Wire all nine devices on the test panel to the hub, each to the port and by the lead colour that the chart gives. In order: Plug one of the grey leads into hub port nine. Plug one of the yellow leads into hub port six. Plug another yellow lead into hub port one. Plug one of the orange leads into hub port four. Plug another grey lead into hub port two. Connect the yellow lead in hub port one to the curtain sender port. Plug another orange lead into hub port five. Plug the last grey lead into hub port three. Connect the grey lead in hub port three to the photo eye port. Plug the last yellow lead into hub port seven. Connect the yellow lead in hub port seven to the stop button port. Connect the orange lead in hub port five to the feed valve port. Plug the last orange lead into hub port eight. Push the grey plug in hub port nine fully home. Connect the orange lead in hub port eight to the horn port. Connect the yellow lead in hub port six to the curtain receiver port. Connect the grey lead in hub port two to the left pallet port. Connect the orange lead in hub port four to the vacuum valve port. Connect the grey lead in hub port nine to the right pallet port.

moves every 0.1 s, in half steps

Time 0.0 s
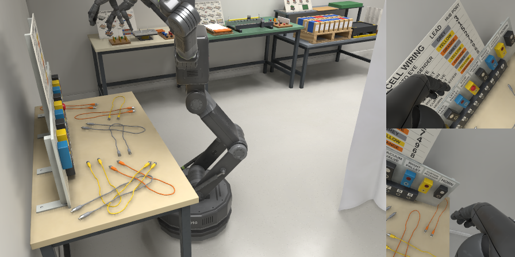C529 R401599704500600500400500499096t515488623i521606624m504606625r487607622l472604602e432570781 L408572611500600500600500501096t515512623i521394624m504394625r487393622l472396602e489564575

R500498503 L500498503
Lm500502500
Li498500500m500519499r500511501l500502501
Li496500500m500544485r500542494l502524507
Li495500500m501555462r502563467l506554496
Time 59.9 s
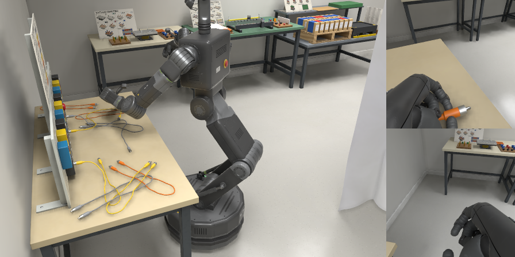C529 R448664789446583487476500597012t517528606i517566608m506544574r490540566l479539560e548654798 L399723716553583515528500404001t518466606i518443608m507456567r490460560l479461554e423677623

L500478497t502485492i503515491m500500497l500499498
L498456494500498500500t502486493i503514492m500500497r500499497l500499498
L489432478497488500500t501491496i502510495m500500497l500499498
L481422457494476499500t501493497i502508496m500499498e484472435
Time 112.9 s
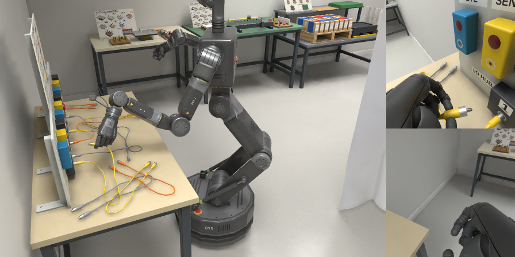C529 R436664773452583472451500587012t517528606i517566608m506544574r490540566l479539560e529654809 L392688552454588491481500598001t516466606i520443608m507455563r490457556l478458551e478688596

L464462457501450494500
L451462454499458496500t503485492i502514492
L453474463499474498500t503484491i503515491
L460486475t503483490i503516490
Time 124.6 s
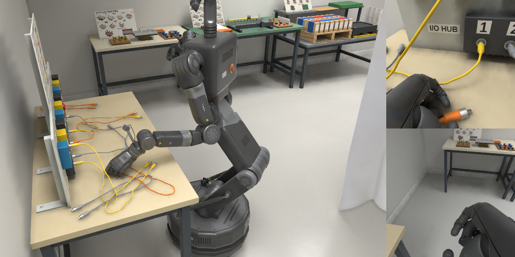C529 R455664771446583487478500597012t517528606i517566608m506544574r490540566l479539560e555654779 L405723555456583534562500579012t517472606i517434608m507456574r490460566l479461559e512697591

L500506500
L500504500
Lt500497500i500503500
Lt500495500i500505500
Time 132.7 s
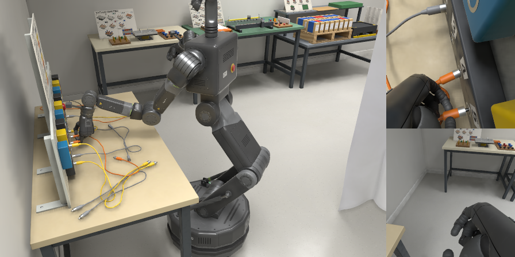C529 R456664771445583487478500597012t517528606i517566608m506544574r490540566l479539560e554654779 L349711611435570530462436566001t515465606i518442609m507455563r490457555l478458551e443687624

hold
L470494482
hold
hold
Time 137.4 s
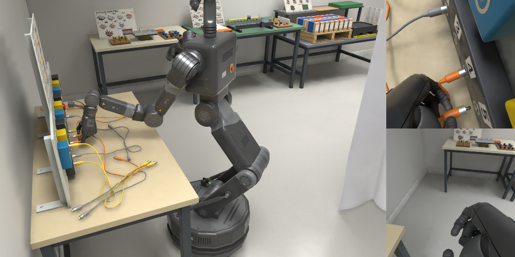C529 R455664771446583487478500597012t517528606i517566608m506544574r490540566l479539560e555654779 L353711612438570535466436569001t517465606i518443609m507455563r490457555l478458551e447689624

L493500498502510493500
L492500496502510496500
L492500496
L492498496
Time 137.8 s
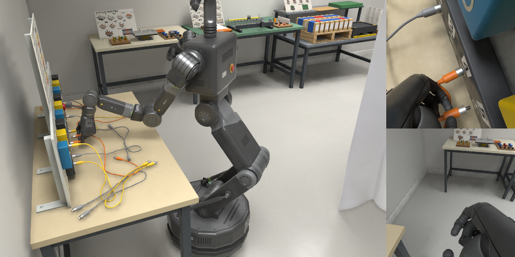C529 R455664771446583487478500597012t517528606i517566608m506544574r490540566l479539560e555654779 L352711612441571538468436570001t517465606i518442609m507455563r490457555l478458551e445688623

hold
hold
hold
L492500496500504500500
L489500495500506500500
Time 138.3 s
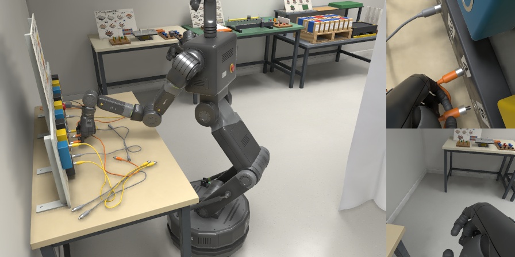C529 R455664771446583487478500597012t517528606i517566608m506544574r490540566l479539560e555654779 L352711612441571538467436570001t517465606i518442609m507455563r490457555l478458551e445688623

L488498494
L485498493
L482498493500504503500
L482498493
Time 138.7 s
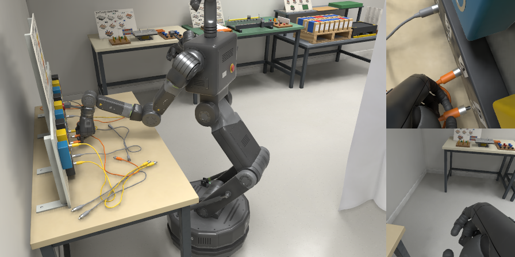C529 R456664771446583487478500597012t517528606i517566608m506544574r490540566l479539560e555654779 L351711612442571539468436570001t517465606i518442609m507455563r490457555l478458551e444687623

L481498491
L479498491498502501500
L479498491498500504500
L477496492496500505500
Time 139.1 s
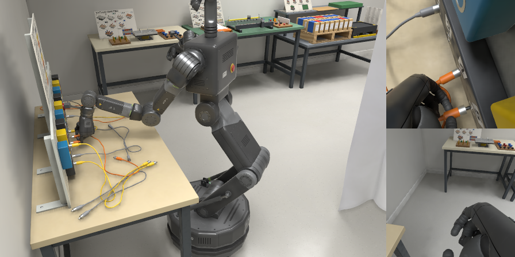C529 R456664771446583487478500597012t517528606i517566608m506544574r490540566l479539560e555654779 L351711611441571537466436569001t517465606i518442609m507455563r490457555l478458551e443687623

L476496490498500507500
L476496490499500506500
L475496489499500506500
L475496489498502504500
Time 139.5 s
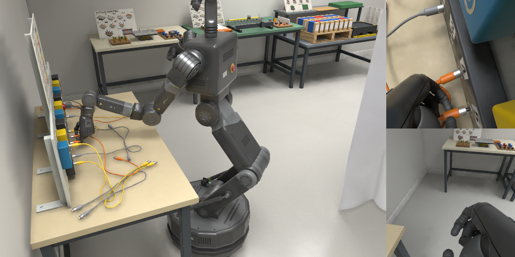C529 R456664771445583487478500597012t517528606i517566608m506544574r490540566l479539560e555654779 L350711611436570533464436567001t516465606i518442609m507455563r490457555l478458551e443687624

L475496489498502504500
L472496488498502504500
L472496488
L472496488
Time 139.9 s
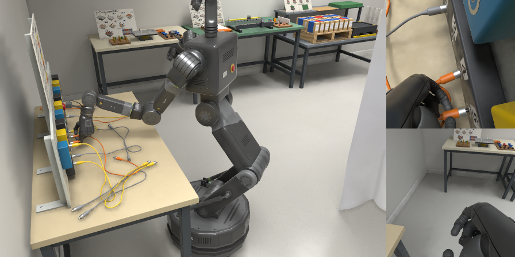C529 R456664771445583487478500597012t517528606i517566608m506544574r490540566l479539560e554654779 L349711611435570530461436566001t515465606i518442609m507455563r490457555l478458551e443686625

L471496487
hold
hold
hold
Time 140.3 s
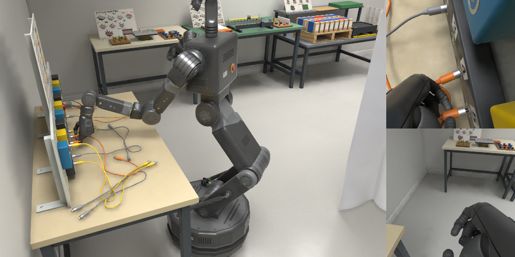C529 R456664771445583487478500597012t517528606i517566608m506544574r490540566l479539560e554654779 L349711611435570529461436566001t515465606i518442609m507455563r490457555l478458551e443686625

hold
hold
L472496486
hold
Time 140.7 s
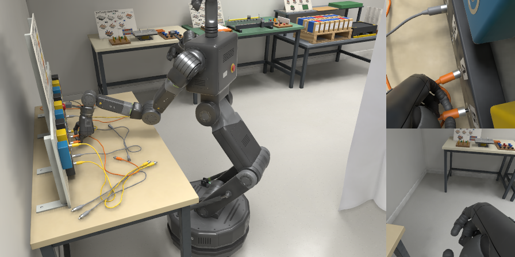C529 R456664771445583487478500597012t517528606i517566608m506544574r490540566l479539560e554654779 L349711611435570529461436566001t515465606i518442609m507455563r490457555l478458551e443686625

hold
Lt505482489i505520487
hold
L471496484
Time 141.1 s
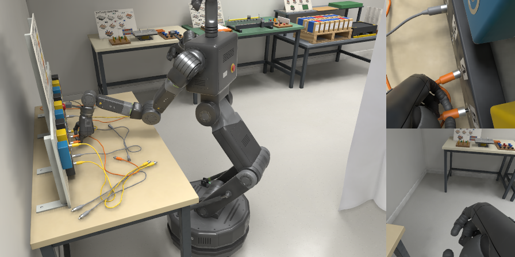C529 R456664771445583487478500597012t517528606i517566608m506544574r490540566l479539560e554654779 L349711611435570529461436566001t515465606i518442609m507455563r490457555l478458551e443686625

hold
hold
hold
hold
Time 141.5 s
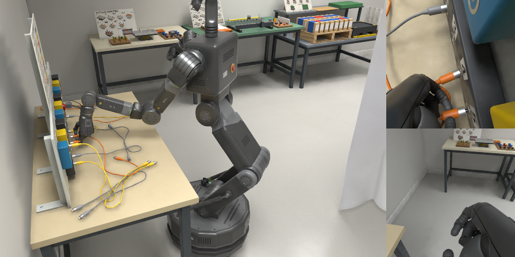C529 R456664771445583487478500597012t517528606i517566608m506544574r490540566l479539560e554654779 L349711611435570529461436566001t515465606i518442609m507455563r490457555l478458551e443686625

hold
hold
hold
hold
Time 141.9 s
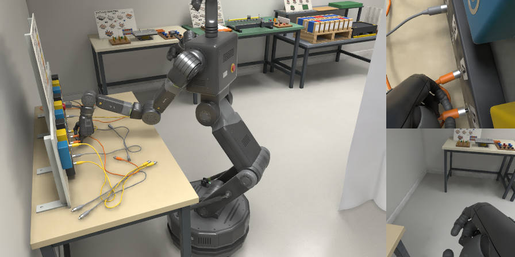C529 R456664771445583487478500597012t517528606i517566608m506544574r490540566l479539560e554654779 L349711611435570529461436566001t515465606i518442609m507455563r490457555l478458551e443686625

hold
L473496483
hold
hold
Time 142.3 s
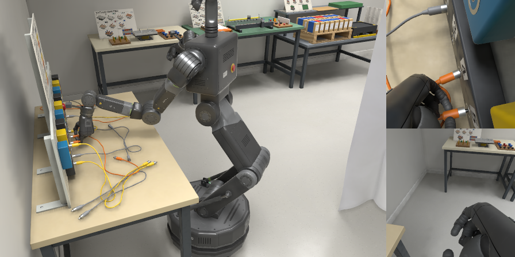C529 R456664771445583487478500597012t517528606i517566608m506544574r490540566l479539560e554654779 L349711611435570529461436566001t515465606i518442609m507455563r490457555l478458551e443686625

hold
hold
hold
hold
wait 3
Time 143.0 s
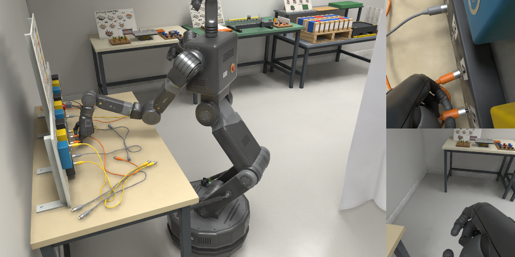C529 R456664771445583487478500597012t517528606i517566608m506544574r490540566l479539560e554654779 L349711611435570529461436566001t515465606i518442609m507455563r490457555l478458551e443686625

L471496481
hold
hold
hold
hold
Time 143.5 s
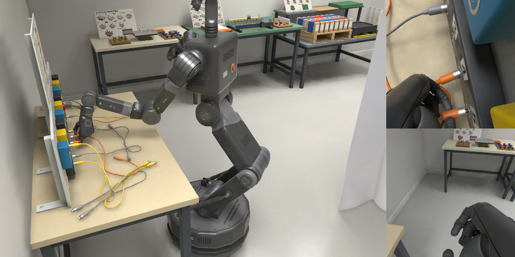C529 R456664771445583487478500597012t517528606i517566608m506544574r490540566l479539560e554654779 L349711611435570529461436566001t515465606i518442609m507455563r490457555l478458551e443686625

hold
hold
L479496485
L486496488e504508485
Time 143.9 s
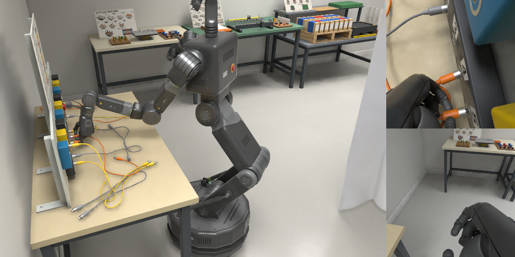C529 R456664771446583487478500597012t517528606i517566608m506544574r490540566l479539560e554654779 L349711611434569529461436566001t515465606i518442609m507455563r490457555l478458551e443686625

L494498492i504519488
L504498495
L509496499t504483490
L513496501
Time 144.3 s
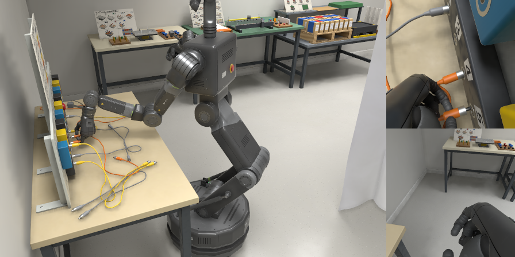C529 R455664771446583487477500597012t517528606i517566608m506544574r490540566l479539560e554654779 L351711611434569530463436567001t516465606i518443609m507455563r490457555l478458551e445688624

L511496502
L510498503
L507500502500504500500
hold
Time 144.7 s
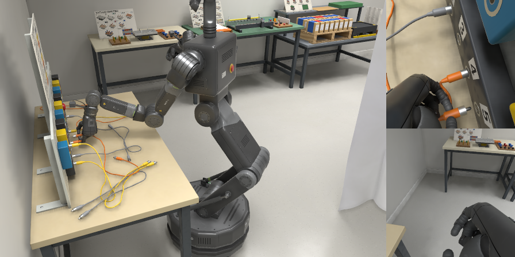C529 R455664771446583487477500597012t517528606i517566608m506544574r490540566l479539560e555654779 L353710612435569531465436568001t517465606i519443609m507455563r490457555l478458551e447689625

Lt503487493i503515491
Lt502491495i502510494
Lt502492496i502510495
hold
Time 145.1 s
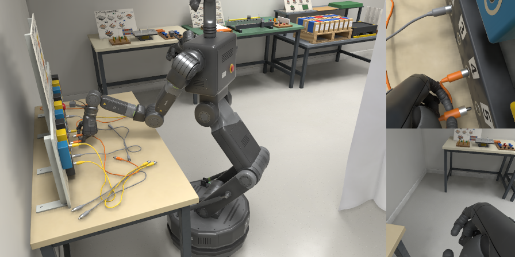C529 R455664771446583487478500597012t517528606i517566608m506544574r490540566l479539560e555654779 L353710612435569532465436568002t517466607i519443609m507455563r490457555l478458551e448689625

hold
hold
L500500497
hold
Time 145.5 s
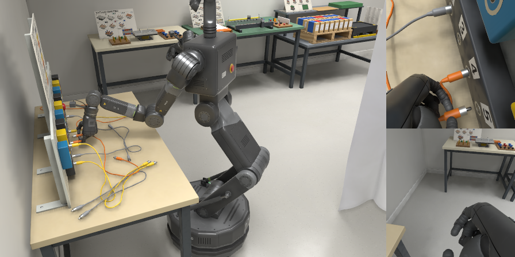C529 R455664771446583487478500597012t517528606i517566608m506544574r490540566l479539560e555654779 L353710612435569532465436568002t517466607i519443609m507455563r490457555l478458551e448690625

hold
hold
hold
hold
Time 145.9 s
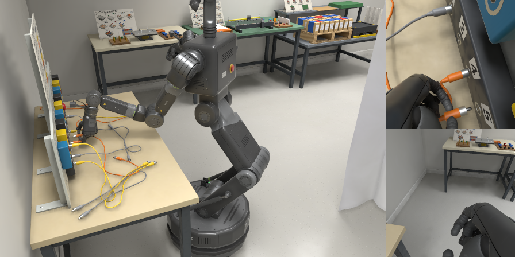C529 R455664771446583487478500597012t517528606i517566608m506544574r490540566l479539560e555654779 L353711612435569532465436568002t517466607i519443609m507455563r490457555l478458551e448690625

hold
L497498500500504497500
L494498499502508493500
L493500498504510492500
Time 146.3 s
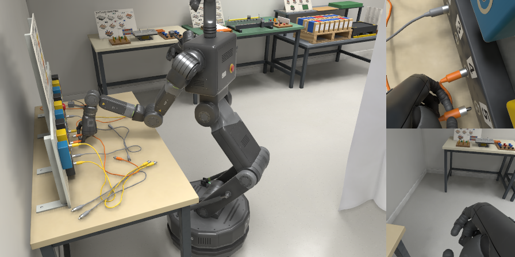C529 R455664771446583487478500597012t517528606i517566608m506544574r490540566l479539560e555654779 L353710612438571535465436568002t517466607i519443609m507455563r490457555l478458551e446689624

L492500496504510492500t501489495i501511494
L490500497t502488493i502513492
L490498497500504497500t502486492i503514491
Lt502484491i503516490
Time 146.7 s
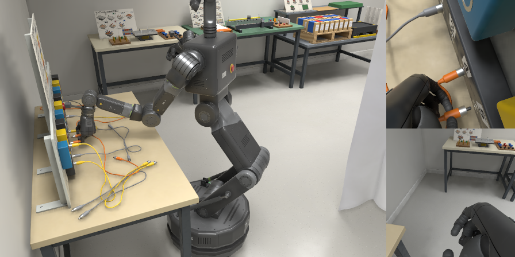C529 R455664771446583487478500597012t517528606i517566608m506544574r490540566l479539560e555654779 L352711612442572538465436569002t517466607i519443609m507455563r490457555l478458551e444688623

Lt502483490i503517488
Lt502482490i503518488
Li503518488
L494500495500504500500
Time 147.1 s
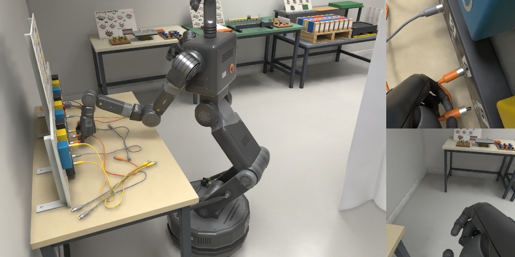C529 R455664771446583487478500597012t517528606i517566608m506544574r490540566l479539560e555654779 L352711612442572538465436569002t517466607i519443609m507455563r490457555l478458551e444687623

hold
L491500494500504503500
L488500494498506504500
L487500492
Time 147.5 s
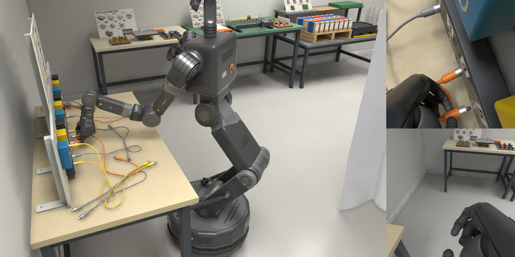C529 R455664771446583487478500597012t517528606i517566608m506544574r490540566l479539560e555654779 L352711612442572538467436570001t517466607i518443609m507455563r490457555l478458551e444688623

L486500491500504503500
L484498492
L484498492
L481498491500502503500
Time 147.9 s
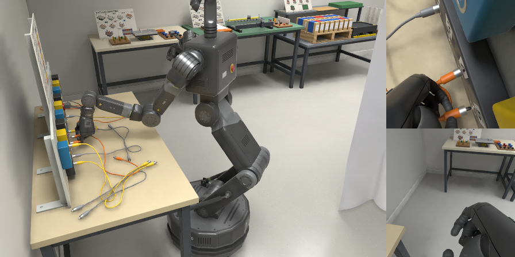C529 R456664771446583487478500597012t517528606i517566608m506544574r490540566l479539560e555654779 L351711611441571538466436569001t517466607i518443609m507455563r490457555l478458551e443687622

L479498491498500504500
L479496491498498504500
L479496491498500507500
L477496492498500507500
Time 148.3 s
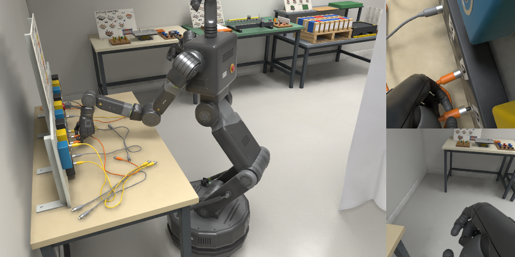C529 R456664771446583487478500597012t517528606i517566608m506544574r490540566l479539560e555654779 L350711611438570534464436568001t517466607i518443609m507455563r490457555l478458551e443687623

L476496490498500507500
L476498490499502506500
L475498489498502504500
L475498489498502504500
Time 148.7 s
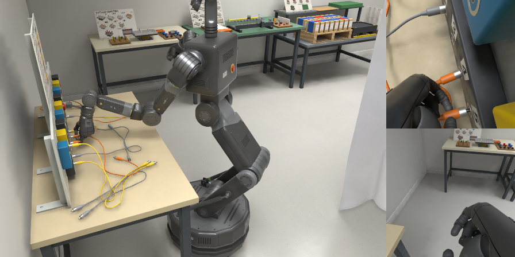C529 R456664771445583487478500597012t517528606i517566608m506544574r490540566l479539560e554654779 L349711611435570531462436567002t516466607i518443609m507455563r490457555l478458551e444687624

L472498488
hold
L472496488
L471496487
